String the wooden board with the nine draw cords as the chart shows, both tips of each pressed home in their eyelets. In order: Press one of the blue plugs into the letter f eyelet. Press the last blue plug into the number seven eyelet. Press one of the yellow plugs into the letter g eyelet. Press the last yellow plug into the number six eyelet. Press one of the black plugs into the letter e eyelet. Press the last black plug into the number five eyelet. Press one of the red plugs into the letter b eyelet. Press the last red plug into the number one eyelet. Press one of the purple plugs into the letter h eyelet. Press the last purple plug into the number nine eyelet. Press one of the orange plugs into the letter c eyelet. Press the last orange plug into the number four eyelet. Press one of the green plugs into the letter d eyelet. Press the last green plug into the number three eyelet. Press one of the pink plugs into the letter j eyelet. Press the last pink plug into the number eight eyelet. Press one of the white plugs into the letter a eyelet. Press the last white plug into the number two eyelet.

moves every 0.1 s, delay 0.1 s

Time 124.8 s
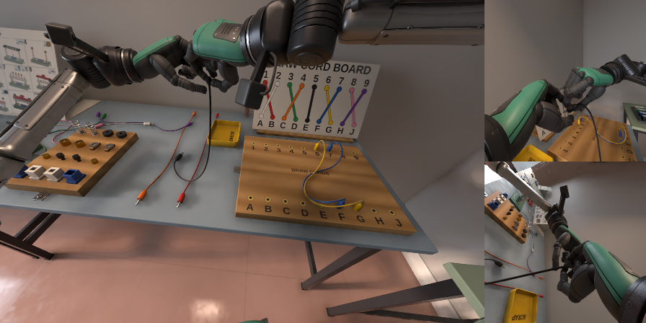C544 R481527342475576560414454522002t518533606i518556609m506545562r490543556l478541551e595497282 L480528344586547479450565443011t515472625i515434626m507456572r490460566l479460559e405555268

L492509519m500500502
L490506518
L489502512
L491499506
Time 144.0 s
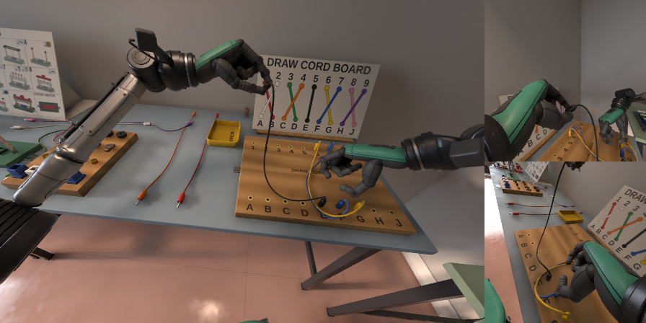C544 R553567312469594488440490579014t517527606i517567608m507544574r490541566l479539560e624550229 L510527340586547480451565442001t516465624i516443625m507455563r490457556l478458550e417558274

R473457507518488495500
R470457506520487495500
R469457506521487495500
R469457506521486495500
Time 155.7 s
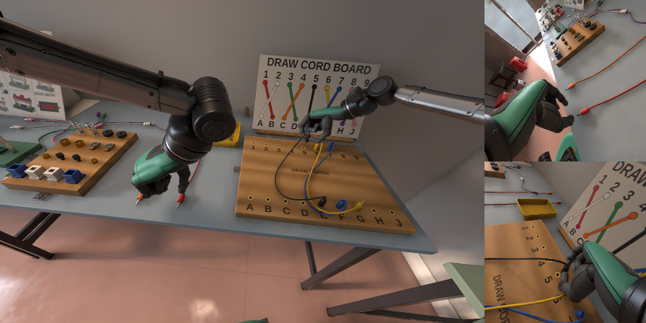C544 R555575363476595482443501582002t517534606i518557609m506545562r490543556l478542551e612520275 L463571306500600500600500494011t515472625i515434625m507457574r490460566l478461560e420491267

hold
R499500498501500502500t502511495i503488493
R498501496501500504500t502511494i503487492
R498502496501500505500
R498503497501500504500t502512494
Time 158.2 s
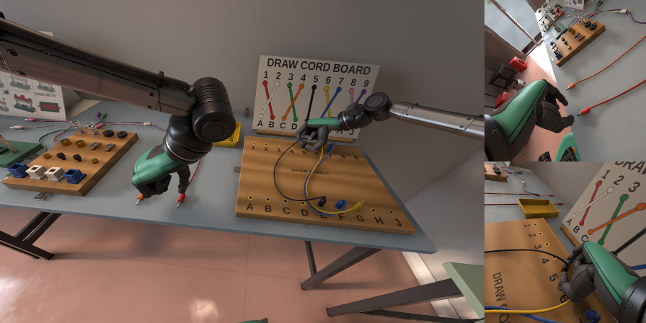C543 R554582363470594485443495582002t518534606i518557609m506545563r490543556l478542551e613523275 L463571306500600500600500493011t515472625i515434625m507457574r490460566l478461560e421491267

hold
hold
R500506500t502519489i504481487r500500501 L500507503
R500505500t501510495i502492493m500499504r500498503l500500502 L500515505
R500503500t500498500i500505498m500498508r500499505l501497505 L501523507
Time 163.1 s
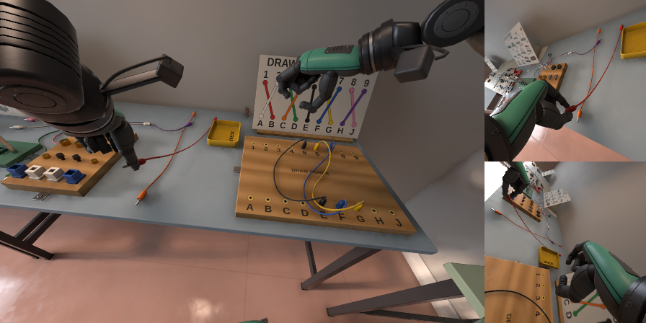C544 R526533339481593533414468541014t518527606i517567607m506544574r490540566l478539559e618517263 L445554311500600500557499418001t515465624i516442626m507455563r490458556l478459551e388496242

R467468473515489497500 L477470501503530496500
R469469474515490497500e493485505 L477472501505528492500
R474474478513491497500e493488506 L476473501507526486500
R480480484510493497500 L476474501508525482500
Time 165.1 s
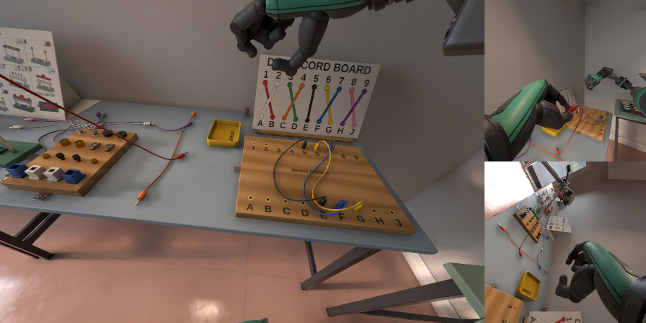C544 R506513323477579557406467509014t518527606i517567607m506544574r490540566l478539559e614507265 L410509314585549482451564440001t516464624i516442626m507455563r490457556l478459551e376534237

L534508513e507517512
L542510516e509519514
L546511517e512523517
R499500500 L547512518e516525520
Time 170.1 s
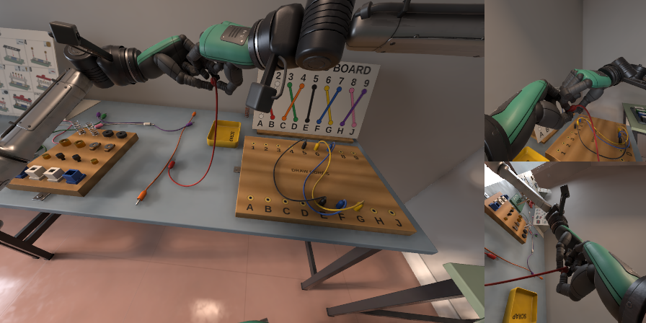C544 R483527342473575560414453520007t518531606i518562607m506544574r490540566l478539559e598500282 L482527342586547479450565443001t516464624i516442626m507455563r490457556l478459551e405555268

Rt500496500i500495500
Ri501495500
Ri501495500
Rt500501500i500499500
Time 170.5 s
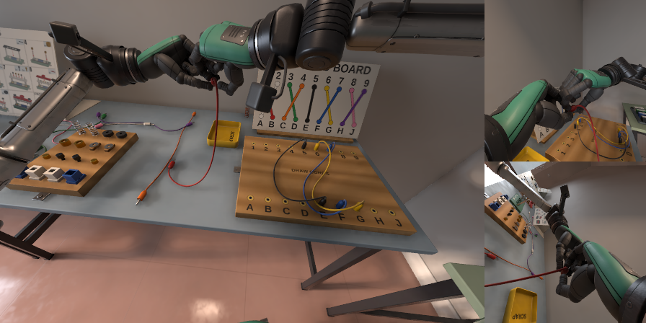C544 R483527342473575560414453520007t517528606i519556608m506544574r490540566l478539559e598500282 L482527342586547479450565443001t516464624i516442626m507455563r490457556l478459551e405555268

Rt500503499i500498498m500500499r500500499
Rt500502500i500499499m500499500r500500501
Rt500505500
Rt500502500i500497499r500500499
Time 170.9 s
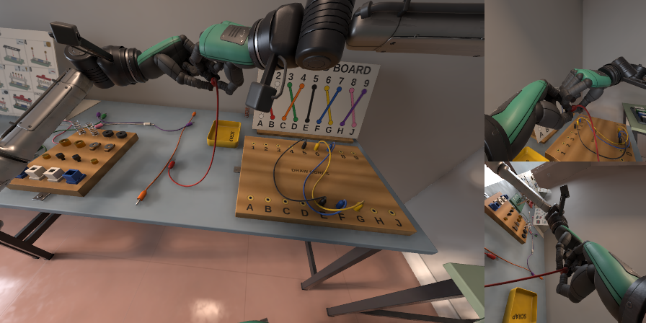C544 R483527342473575560414453521005t518530606i519555608m507544574r490540566l478539559e598500282 L483527342586547479450565443001t516465624i516442626m507455563r490457556l478459551e405555268

Rt500505497i501493496m500500497r500500497l501501498
Rt501507496i502490494
Rm500500497r500500497l501501497
Rm500500497r500500497
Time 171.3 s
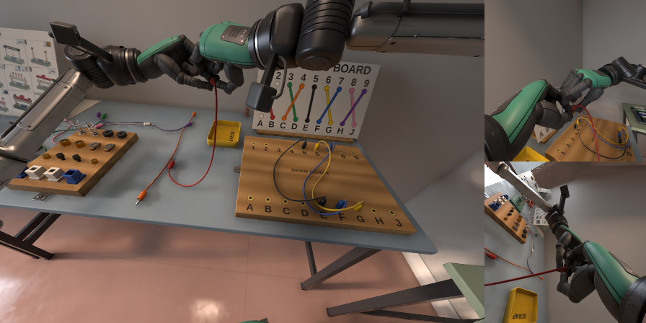C544 R483527342473575560414453521002t518533606i519556608m507543572r490540564l479540558e598500281 L482527342586547479450565443001t516465624i516442626m507455563r490457556l478459551e405555268

Rm500500497r500500497l500500498
Rm500500497r500500497l500500498
hold
Rm500500497r500501497l500501498 Lt501491497i501508497
Lt500497499i500503499
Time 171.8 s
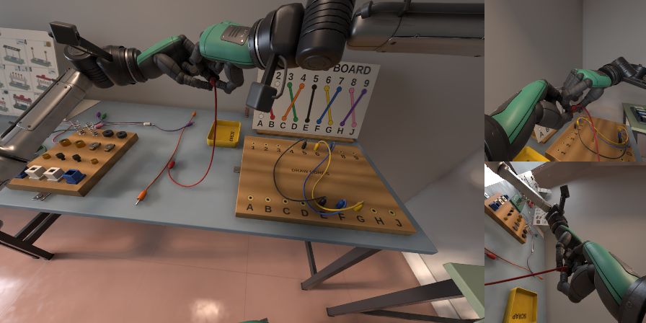C544 R483527342473575560414453520002t518533606i518556609m507543567r490540559l479540554e598500281 L482527342586547479450565443001t515465624i516442626m507455563r490457556l478459551e405555268

Rm500500497r500501498l500501498 Lt500501500i500499500
Lt500501500i500499500
Lt501501500i500498500
Rt499505496m500501499r500501499l500501499 Lt501502500i500497500
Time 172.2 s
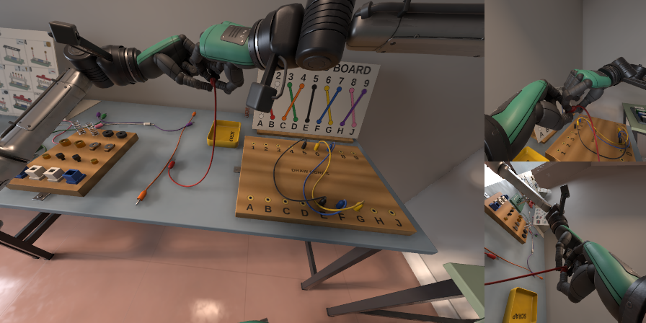C544 R483527342473575560414453520002t519533606i518556609m507543564r490541557l478541552e598500281 L482527342586547479450565443003t515467624i516441626m507455563r490457556l478459551e405555268

Lt500505500i499494500m500500502r500501501l500501501
Lt500507500i499494500m500501505r500503503l500501504
Rm500501499r499501499 Lt500504500m500501504r500502506l500501503
Lt500501500m499501507r500501504l501501506
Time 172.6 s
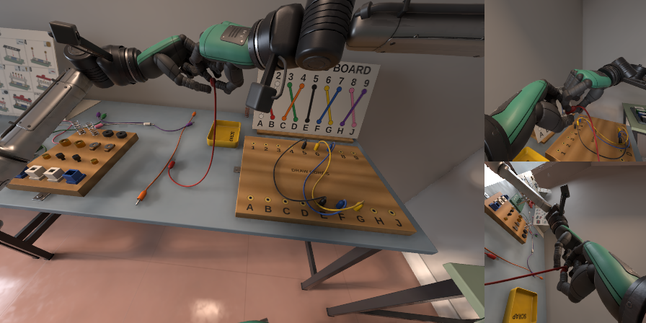C544 R483527342473575560414453520002t518533606i518556609m507545563r490542556l478542551e598500282 L482527342586547479450565443012t515473625i515435626m507456567r490460558l478460554e405555268

Lr500500503l501501504
Lm500500505r500499504l501501504
hold
L500500500r500500502
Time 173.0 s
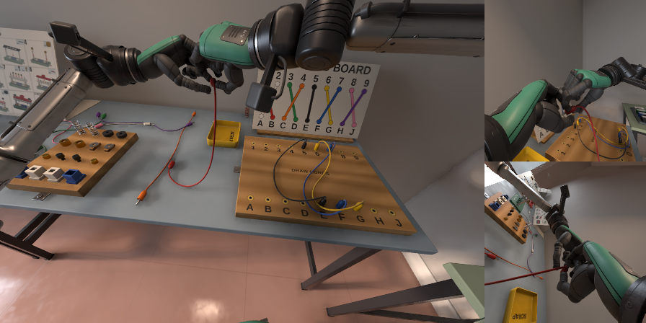C544 R483527342473575560414453521002t518533606i518556609m507545562r490543556l478542551e598500282 L482527342586547479450565443012t515473625i515434626m506457573r490460564l479461559e405555268

L500502502r500500502
L499506508
L498509513r500500501
L494509517
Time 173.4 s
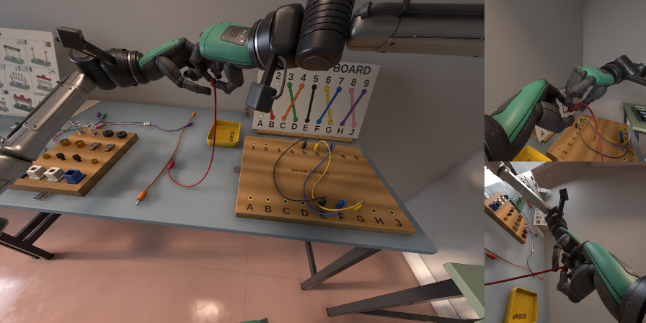C543 R483527342473575560414453520002t518533606i518556609m507545562r490543556l478542551e598500282 L482529345586547479450565443012t515473625i515434626m507457574r490460566l479461560e406555269

L490507519
L489503515
L490500509
L494498504
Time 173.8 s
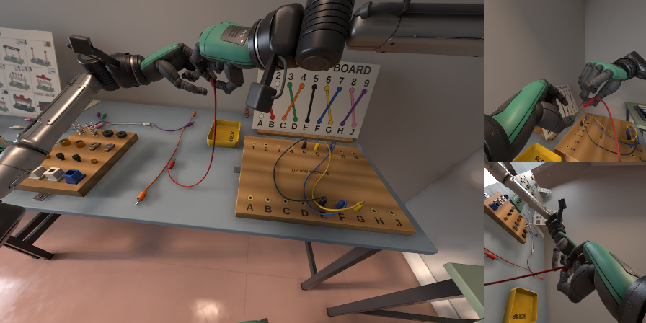C544 R483527342473575560414453521002t518533606i518556609m507545562r490543556l478542551e598500281 L478531352586547479450565443012t515473625i515434626m507457574r490460566l479461560e411553272

L498499501
hold
hold
L494497501
R501500500 L488494502
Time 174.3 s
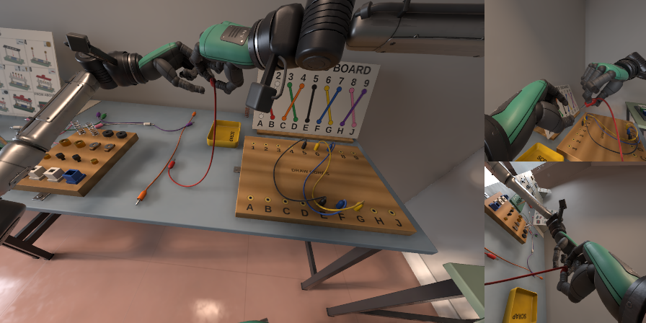C544 R483527342473575560414453520002t518533606i518556609m507545562r490543556l478542551e598500282 L477531352586547479450565443012t515473625i515434626m507457574r490460566l479461560e411552273

R505500500497500499500 L483495502500498503500
R511501500493499498500 L480498501500496507500
R521500501488499497500 L480507497500494514500e478490490
R530501501483498497500 L482516494499491519500e472490485
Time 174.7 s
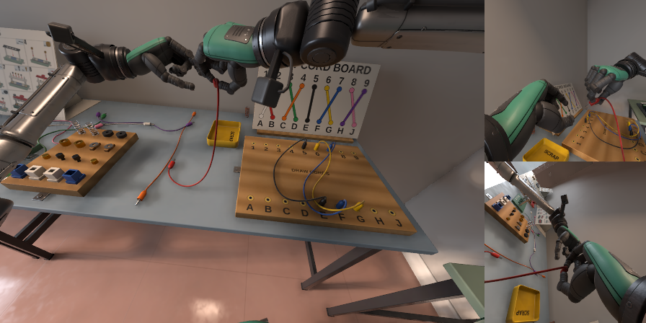C544 R485528342474579556413455522002t518533606i518556609m507545562r490543556l478542551e599499280 L470530353584551482449563441012t515473625i515434626m507457574r490460566l479461560e409549272

R537502501479498496500 L486523492499489523500
R540502501477497495500 L489527491499488525500
R541503501475496495500 L490530491499488526500
R541503501475496495500 L490530491499488527500
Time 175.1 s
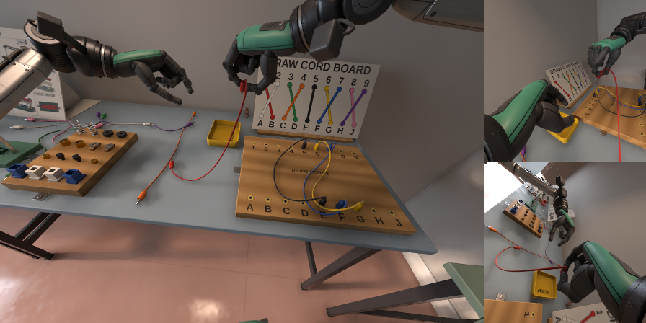C544 R501529342478592531410468531002t518533606i519556609m507545562r490543556l478542551e604503277 L463540351565576492441543432012t515473625i515434626m507457574r490460566l479461560e397545265

R542504501475497495500 L490530491498488527500
R542504501475497495500 L490530491499488526500
R538504501477497495500 L491531491499488525500
R533504502480497495500 L492531492499489524500e496487497
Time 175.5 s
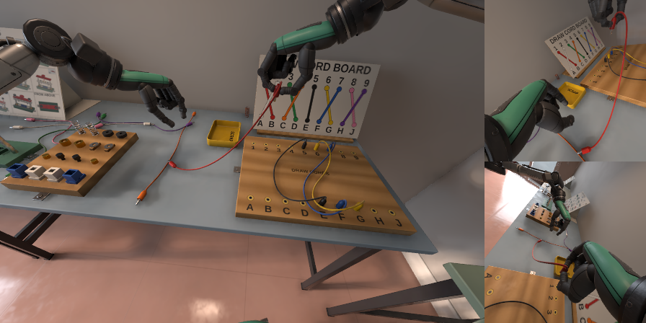C544 R519531341483598495407486534002t518533606i519556609m507545562r490543556l478542551e605506278 L457555347531595499442518420012t515473625i515434626m507457574r490460566l479461560e390540259

R525503502485498496500 L493528494499491519500
R516502501490499497500e495503507 L495524496500494513500
R508502500 L498518497500497507500
R502500500498500498500t498505497i502489493 L499512499500499503500
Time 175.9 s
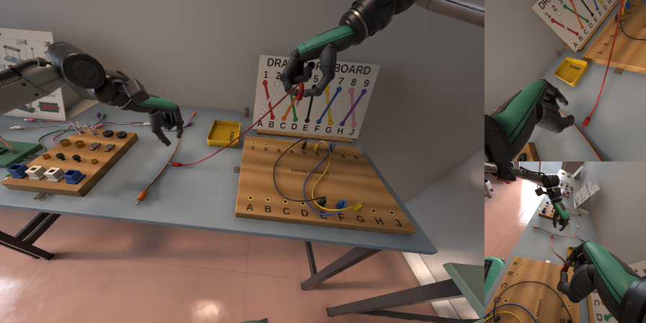C543 R530532341488595472406498533002t518533606i519556609m507545562r490543556l478542551e603507281 L453568345503600500451502413012t515473625i515434626m507457574r490460566l479461560e389537258

L500506499
hold
L500499500
hold
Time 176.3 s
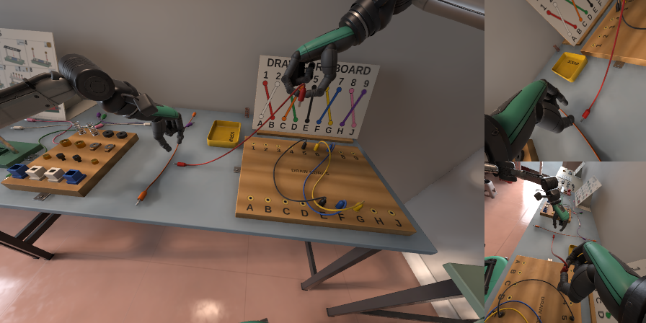C543 R531532341490595470406500533002t517533607i518556609m507545562r490543556l478542551e602507281 L453571344501600500452500412012t515473625i515434626m507457574r490460566l479461560e389538258

hold
hold
R500500499
hold
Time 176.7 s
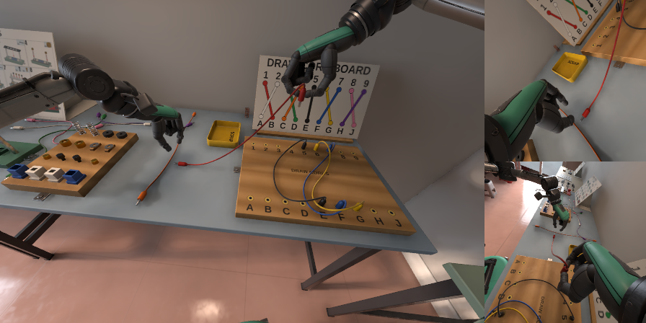C543 R531532341490595470406500533002t517533607i518556609m507545562r490543556l478542551e602507281 L452571344501600500452500412012t515473625i515434626m507457574r490460566l479461560e389538258

hold
hold
hold
hold
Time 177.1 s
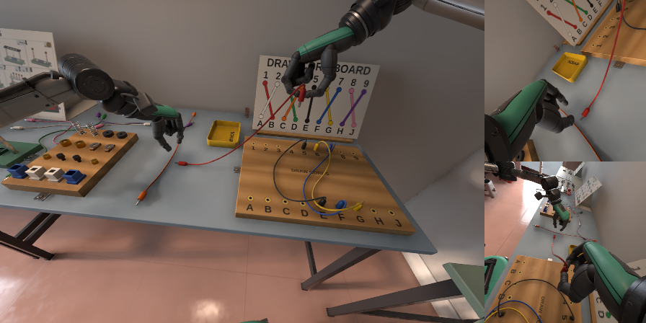C543 R531532341490595470406500533002t517533607i518556609m507545562r490543556l478542551e602507281 L452571344501600500452500412012t515473625i515434626m507457574r490460566l479461560e389538258

hold
hold
hold
hold
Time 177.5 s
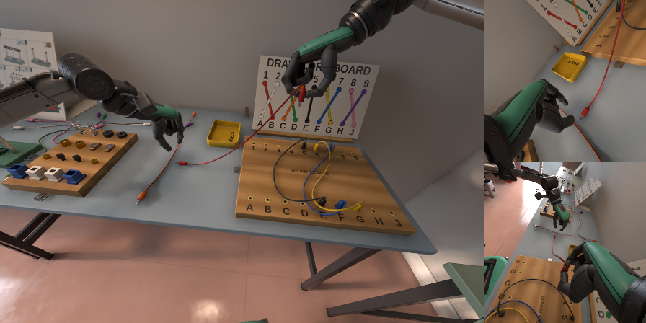C543 R531532341490595470406500533002t517533607i518556609m507545562r490543556l478542551e602507281 L452571344501600500452500412012t515473625i515434626m507457574r490460566l479461560e389538258

hold
hold
hold
hold
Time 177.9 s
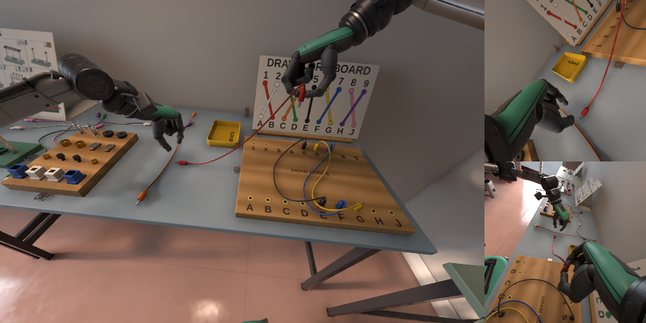C543 R531532341490595470406500533002t517533607i518556609m507545562r490543556l478542551e602507281 L452571344501600500452500412012t515473625i515434626m507457574r490460566l479461560e389538258

hold
hold
hold
hold
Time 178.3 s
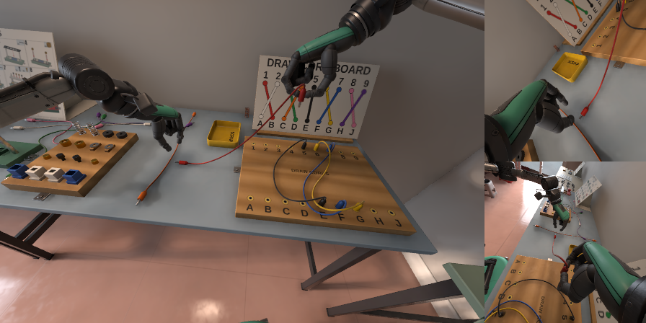C543 R531532341490595470406500533002t517533607i518556609m507545562r490543556l478542551e602507281 L452571344501600500452500412012t515473625i515434626m507457574r490460566l479461560e389538258

hold
hold
hold
hold
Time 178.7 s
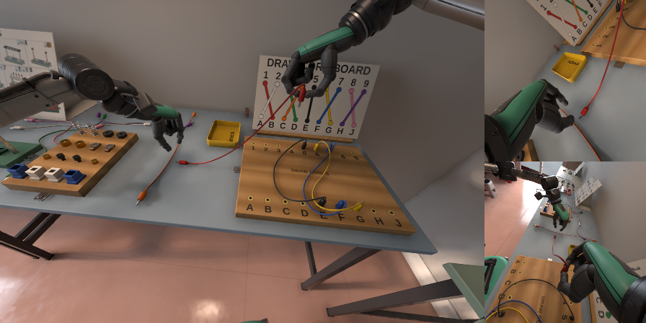C543 R531532341490595470406500533002t517533607i518556609m507545562r490543556l478542551e602507281 L452571344501600500452500412012t515473625i515434626m507457574r490460566l479461560e389538258

hold
hold
hold
hold
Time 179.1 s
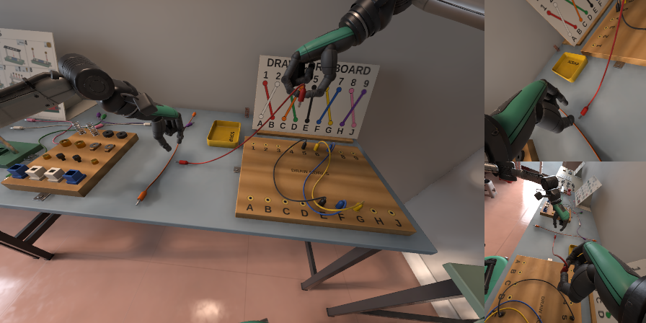C543 R531532341490595470406500533002t517533607i518556609m507545562r490543556l478542551e602507281 L452571344501600500452500412012t515473625i515434626m507457574r490460566l479461560e389538258

hold
hold
L501504499500495500500
L502509498500489500500
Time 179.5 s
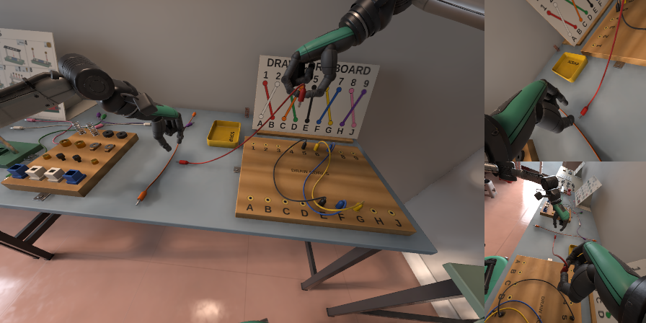C543 R531532341490595470406500533002t517533607i518556609m507545562r490543556l478542551e602507281 L452571344501600500452500412012t515473625i515434626m507457574r490460566l479461560e389538258

L503515498500483500500
L504519497500479500500
L505520497500479500500
L504519498500482500500
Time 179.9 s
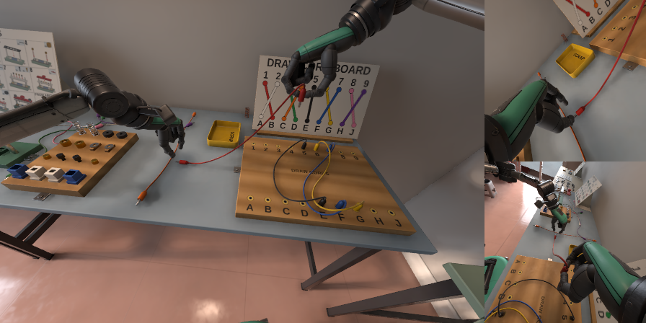C543 R531532341490595470406500533002t517533607i518556609m507545562r490543556l478542551e602507281 L454577343501600500474500404012t515473625i515434626m507457574r490460566l479461560e389540258

L503517498500488500500
L502514498500494500500e502502502
L501510499
L500506500
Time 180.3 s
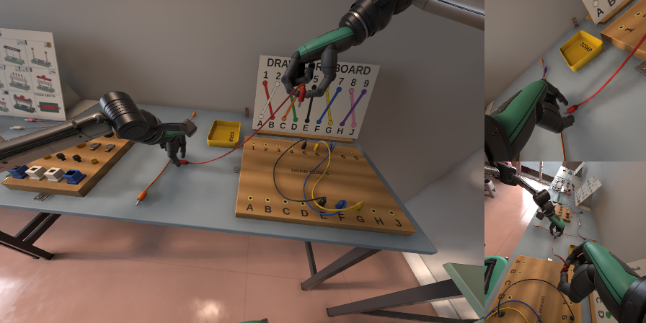C543 R531532341490595470406500533002t517533607i518556609m507545562r490543556l478542551e602507281 L455585343501600500492500400012t515473625i515434626m507457574r490460566l479461560e391542259

hold
Lt500497500i501504500
L500501500t500495500i501507500
Lt500495500
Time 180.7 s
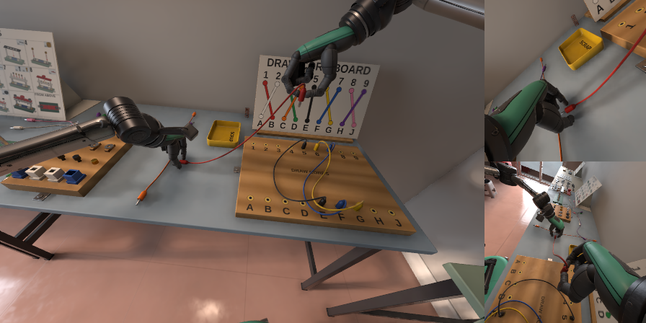C543 R531532341490595471406500533002t517533607i518556609m507545562r490543556l478542551e602507281 L455586343501600500493500400011t515472625i515434626m507457574r490460566l479461560e391542259

Lt500495500i501507500
Lt500495500i501507500
Lt500495500i501507500
Lt500498499i500505498
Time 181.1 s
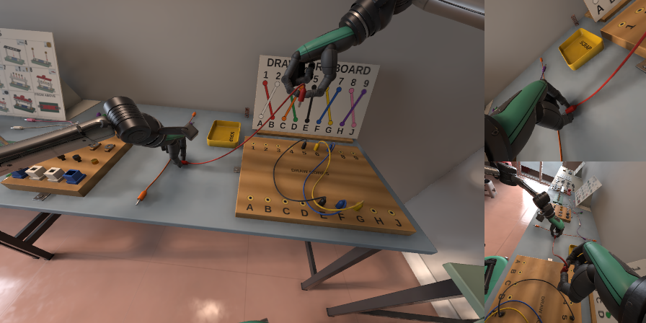C543 R531532341490595471406500533002t517533607i518556609m507545562r490543556l478542551e602507281 L455586343501600500493500400002t515467625i516442627m507457574r490460566l479461560e391542259

Lt500493498i501508497m500500499r500500499l500500499
Lt501489496i502512495m500500497r500500497l500500497
Lt501485495i502511495l501500497
Lt501486496i501509496m500500497r500500497
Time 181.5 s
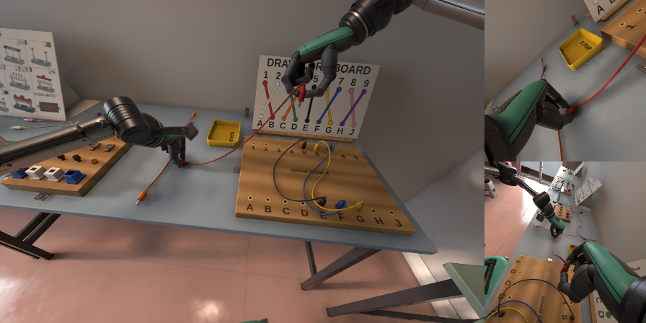C543 R531532341490595470406500533002t517533607i518556609m507545562r490543556l478542551e602507281 L455586343501600500493500400001t515468625i516446626m507457572r490460565l479461558e391542259

Lm500500497r500500497l501499497
Lt502487496i502511495m500500497
Lt502488496i502512495m500500497r500500497l500500498
Lm500500497r500499497l500500498
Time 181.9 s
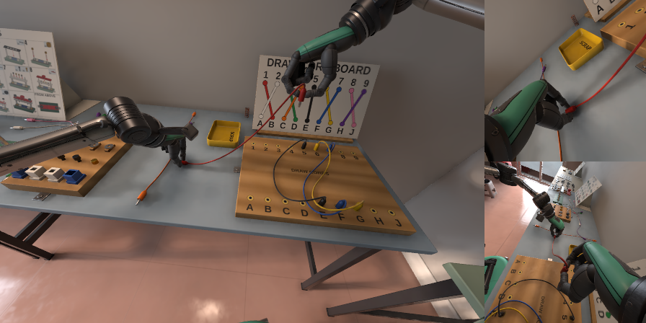C543 R531532341490595471406500533002t517533607i518556609m507545562r490543556l478542551e602507281 L455586343501600500493500400001t515466624i516444626m507457568r490460561l479460555e391542259

hold
L499498500i502512496m500500497r500499498l500499498
L499493499
L500486500500501499500m500499498r500499498l500499499
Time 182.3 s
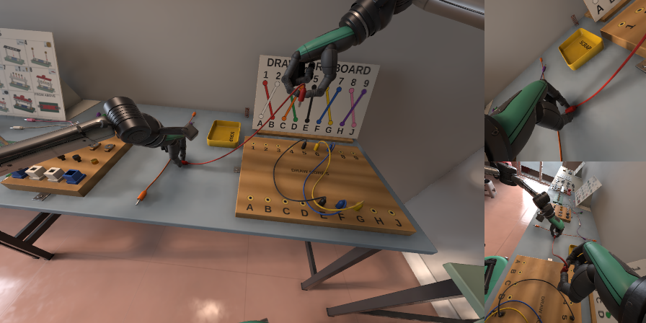C543 R531532341490595470406500533002t517533607i518556609m507545562r490543556l478542551e602507281 L455586343500600500493500400001t515466624i516444626m507456565r490459558l479460552e391542259

L502481500500502498500
L504476499501505494500
L506472499503508490500m500499499r499499499l500499499
L508470499504511486500
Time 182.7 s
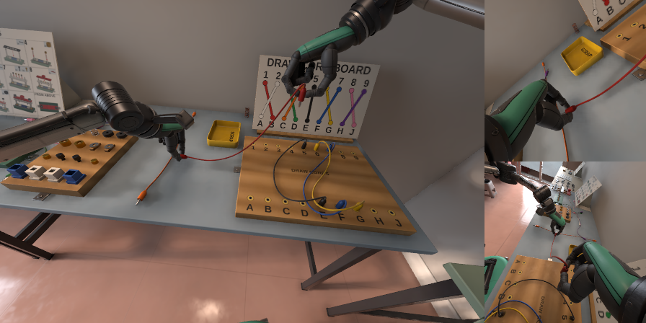C543 R531532341490595470406500533002t517533607i518556609m507545562r490543556l478542551e602507281 L456578343505600501489501401001t515466624i516444626m507456563r490458556l478459551e390540258

L509470499504514483500
R498503496500502500500 L510470499505515482500
R496507492500504501500 L510470500505515482500e494503492
R493514484501509501500 L511470500505516481500e497504496
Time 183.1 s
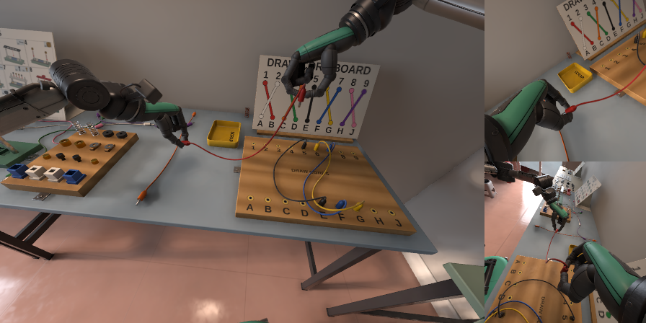C543 R530533340490595471406500534002t517533607i518556609m507545562r490543556l478542551e603507281 L461565343528596504472512405002t515466624i516444626m507455563r490457556l478458551e386541254

R490521476500513501500 L511470500505515481500
R487526468500516502500 L511470500505515481500
R485530464500519502500 L511470500505515481500
R483532462501520502500 L511471501505515481500
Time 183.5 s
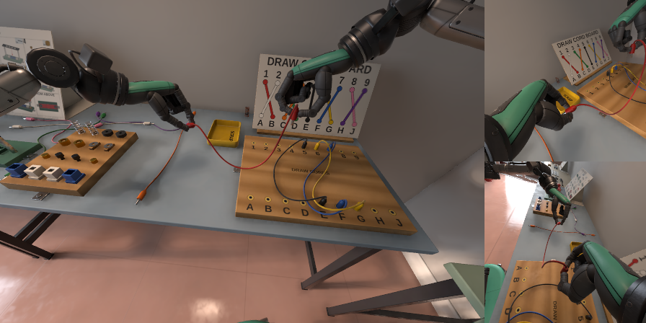C544 R526541330483595473414499550002t517533607i518556609m507545562r490543556l478542551e612512272 L467551342554584501456529415002t515466624i516444626m507455563r490457556l478458551e387544254

R483532462501520502500 L511472501505515481500
R484531465500518502500 L511472501505515481500
R487531469499516502500 L512472501505515481500
R492530477500513502500 L511475501504514483500
